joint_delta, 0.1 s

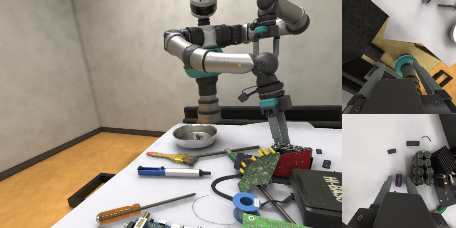R joints 70 10 -73 38 67 -69 3, 596 -81 766, 22 10 -97, 41 -91 0, 38. L joints 88 36 -71 114 96 -107 78, 350 85 973, 0 0 -100, 0 -100 0, 80. Torso joints 180. Camera 988 -510 1031, -93 26 -27, 30 95 -12

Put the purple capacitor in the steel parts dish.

R500498500496499502499500
